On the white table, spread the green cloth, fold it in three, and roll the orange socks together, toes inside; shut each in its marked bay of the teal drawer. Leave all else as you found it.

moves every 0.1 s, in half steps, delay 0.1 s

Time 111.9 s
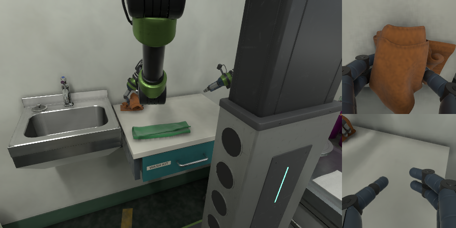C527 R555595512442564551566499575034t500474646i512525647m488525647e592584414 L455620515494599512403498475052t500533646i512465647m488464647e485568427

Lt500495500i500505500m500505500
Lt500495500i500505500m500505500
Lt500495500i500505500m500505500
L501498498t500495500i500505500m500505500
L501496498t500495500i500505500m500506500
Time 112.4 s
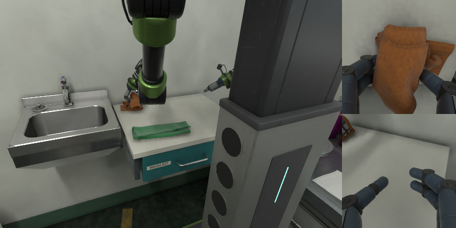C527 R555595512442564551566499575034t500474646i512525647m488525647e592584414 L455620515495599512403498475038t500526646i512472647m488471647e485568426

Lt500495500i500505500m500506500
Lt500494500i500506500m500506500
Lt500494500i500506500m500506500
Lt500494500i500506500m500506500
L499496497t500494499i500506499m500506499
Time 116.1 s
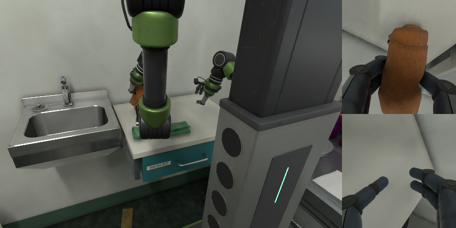C527 R538597489469570564506434575034t500474646i512525647m488525647e604582403 L465593491490580559423531444012t500519646i512491648m488489648e490582392

R488500482510492487500 L508498471516482488500
L510500472516482488500
L510500472516482488500
L510498472515482487500
L510498472515482487500
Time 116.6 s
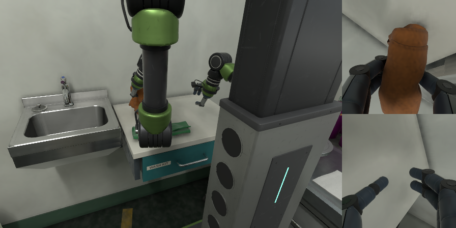C527 R537598486471569566498430572034t500474646i512525647m488525647e606582404 L466593485489574567435545439012t500519646i512491648m488489648e491583383

L510498472515482487500
L510500472514480484500
L510498472514480484500
L508498477510484487500
L505498485508490492500
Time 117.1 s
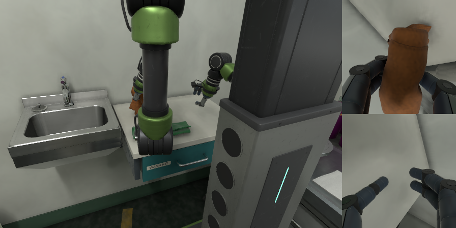C527 R537598486471569566498430572034t500474646i512525647m488525647e606582404 L468593480486568572448557436012t500519646i512491648m488489648e492584375

hold
hold
hold
hold
hold
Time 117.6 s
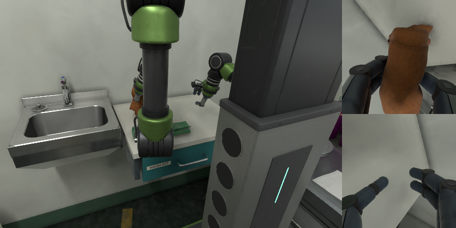C527 R537598486471569566498430572034t500474646i512525647m488525647e606582404 L469593479486566573452560436012t500519646i512491648m488489648e492584372

R502498496
L503500499
hold
hold
hold
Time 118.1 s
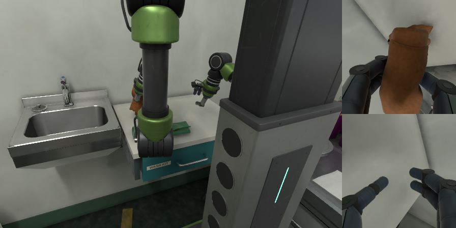C527 R537598486471569566498430572034t500474646i512525647m488525647e606582404 L469593479486566573452560436012t500519646i512491648m488489648e492584372

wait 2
B499500500
B497500500
B495500500
B494500500
B493500500
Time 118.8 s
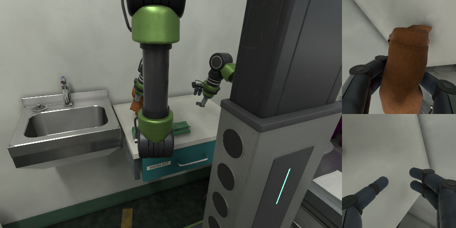C527 R537598485471569566498430572034t500474646i512525647m488525647e607582403 L470593477486566573452560436012t500519646i512491648m488489648e492584371

B492500500
B491500500
B491500499
B490500499
B490500500
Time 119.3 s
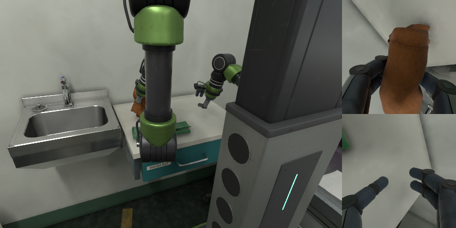C527 R539597481471569566498430572034t500474646i512525647m488525647e609582399 L472593473486566573452560436012t500519646i512491648m488489648e494584367

B490501500
B490501500
R499500497 B490500500
B491500500
B493500500
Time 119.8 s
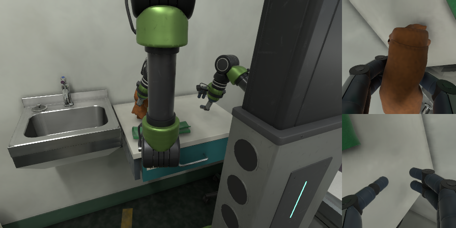C527 R541598475471569566498430572034t500474646i512525647m488525647e611582394 L474593468486566573452560436012t500519646i512491648m488489648e496584362

B494500500
B495500500
B496500499
hold
R501498498
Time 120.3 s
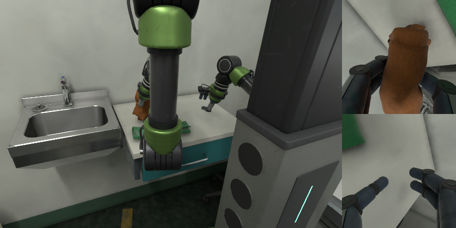C527 R543598473471569566498430572034t500474646i512525647m488525647e612582391 L475593466486566573452560436012t500519646i512491648m488489648e497584359

B499500500
B497500500
B496500500
B495500500
B493500500
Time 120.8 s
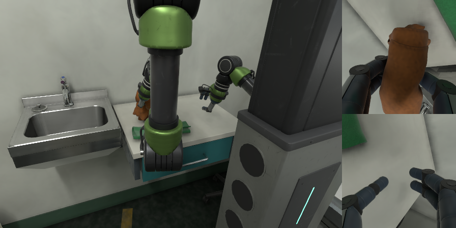C527 R543598472471569566498430572034t500474646i512525647m488525647e613582390 L475593465486566573452560436012t500519646i512491648m488489648e498584358

B491500500
B491500500
B491500500
B490501500
B490501500
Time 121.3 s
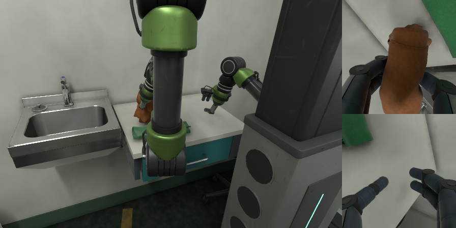C527 R545597468471569566498430572034t500474646i512525647m488525647e615582386 L477593461486566573452560436012t500519646i512491648m488489648e500584354

B490500500
B490500499
B490500499
B491500500
B493500500
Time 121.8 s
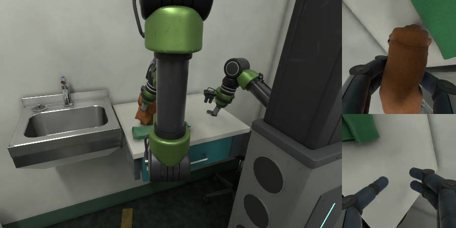C527 R547597463471569566498430572034t500474646i512525647m488525647e617582380 L479593456486566573452560436012t500519646i512491648m488489648e502584349

B494500500
B495500500
B496500500
hold
hold
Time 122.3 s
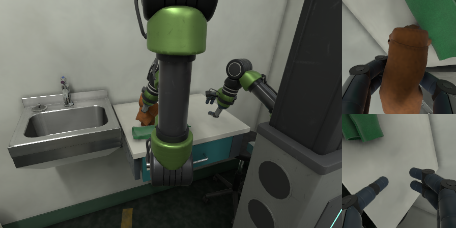C527 R548597460471569566498430572034t500474646i512525647m488525647e618582378 L481593453486566573452560436012t500519646i512491648m488489648e503584346

B499500500
B497500500
B496500500
B494500500
B493500500
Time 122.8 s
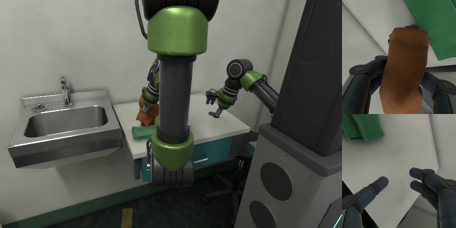C527 R549598459471569566498430572034t500474646i512525647m488525647e618582376 L481593452486566573452560436012t500519646i512491648m488489648e503584345

B492500500
B491500500
B490500499
B490501499
B490501500
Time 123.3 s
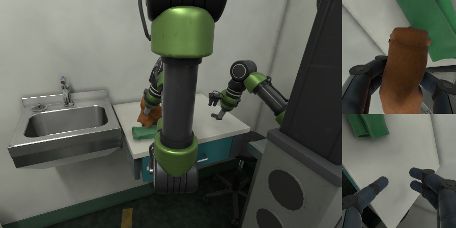C527 R551598454471569566499430572034t500474646i512525647m488525647e620582372 L483593447486566573452560436012t500519646i512491648m488489648e505584341

B490500500
B490500500
B491500500
B492500500
B492500500
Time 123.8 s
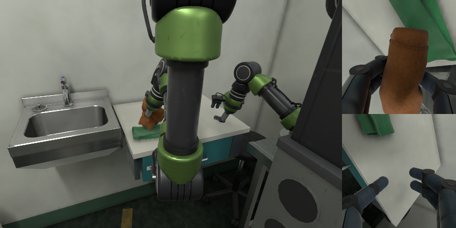C527 R553597449471569566499430572034t500474646i512525647m488525647e622582367 L485593442486566574452560436012t500519646i512491648m488489648e507584336

B493500500
B495500500
B497500500
hold
hold
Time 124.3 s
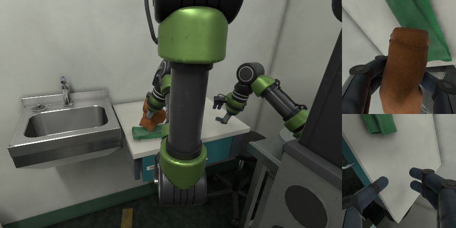C527 R554597446471569567499430572034t500474646i512525647m488525647e623582364 L486593439486566574452560436012t500519646i512491648m488489648e509584333

B499500500
B497500499
B495500499
B494500500
B493500500
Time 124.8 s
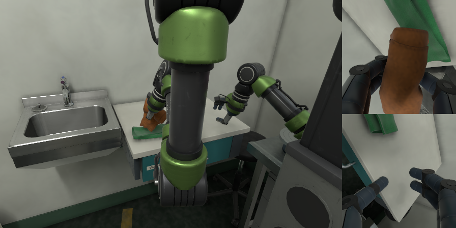C527 R555598445471569566499430572034t500474646i512525647m488525647e624582363 L487593438486566573452560437012t500519646i512491648m488489648e509584332

B492500500
B491500500
B490500500
B490501500
B490501500
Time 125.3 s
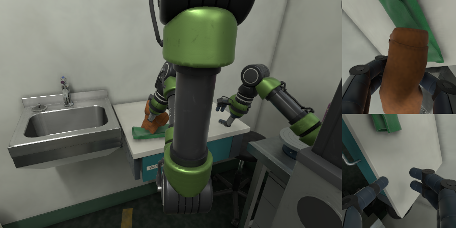C527 R557598441471569566499430572034t500474646i512525647m488525647e626582359 L489593434486566573452560436012t500519646i512491648m488489648e511584328

B490500499
B490500499
B491500500
B491500500
B492500500
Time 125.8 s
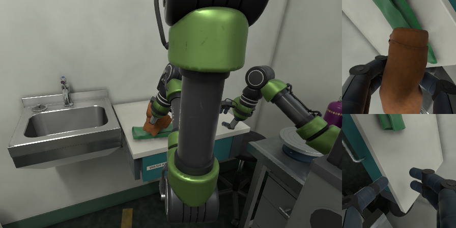C527 R559597436471569567499430572034t500474646i512525647m488525647e628582354 L491593429486566574451560437012t500519646i512491648m488489648e513584323

B494500500
B496500500
B497500500
B498500500
B496500500
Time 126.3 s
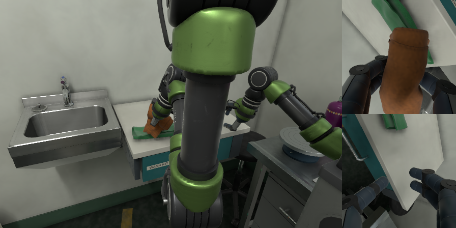C527 R560597433471569567499430572034t500474646i512525647m488525647e629582351 L492593427486566574451560437012t500519646i512491648m488489648e514584320

B486500500
B475500499
B472501499
B481501499
hold
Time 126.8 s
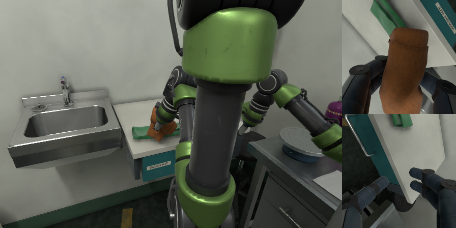C527 R564597423471569567499430571034t500474646i512525647m488525647e633581342 L497592417486566574451560437012t500519646i512491648m488489648e517584312

hold
hold
hold
hold
hold
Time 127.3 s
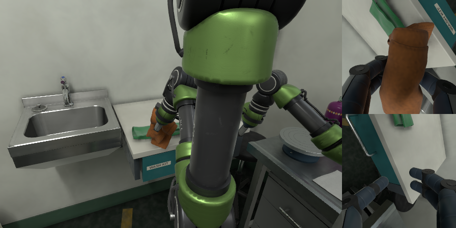C527 R563598425472569566499431572034t500474646i512525647m488525647e633582341 L496593419487567573451560436012t500519646i512491648m488489648e518584311

hold
hold
hold
hold
hold
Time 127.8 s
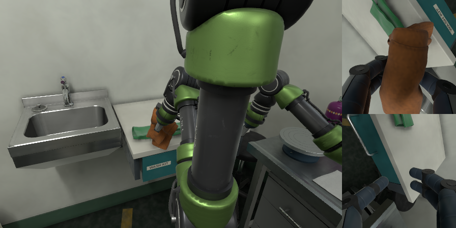C527 R564598424472569567499430572034t500474646i512525647m488525647e633582341 L496593417487566574451560437012t500519646i512491648m488489648e518584310

hold
hold
hold
hold
hold
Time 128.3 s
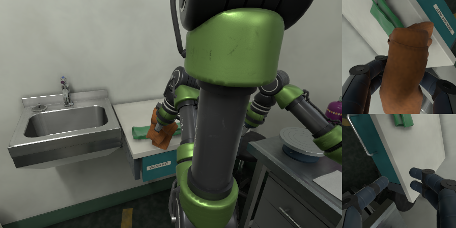C527 R564597424472569567499430572034t500474646i512525647m488525647e633582341 L496593417486566574451560437012t500519646i512491648m488489648e518584311

R477534488502494494500
R454568476504488491500
R438594467504484486500
R434600466504484484500
R432602467504484484500
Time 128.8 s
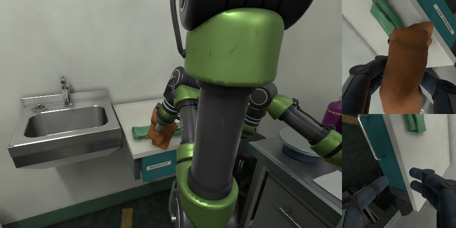C527 R558607421471569566492429570034t500474646i512525647m488525647e635582343 L496593417486566574451560437012t500519646i512491648m488489648e518584311

R430602466504482484500
R430602466504482484500
R436596466504484486500
R456568475504488491500
hold
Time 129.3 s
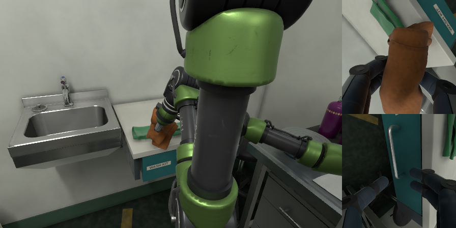C527 R542631414472570565474429565034t500474646i512525647m488525647e631583350 L496593417486566574451560437012t500519646i512491648m488489648e518584311

R494510493
hold
hold
hold
R489528526
R478558552
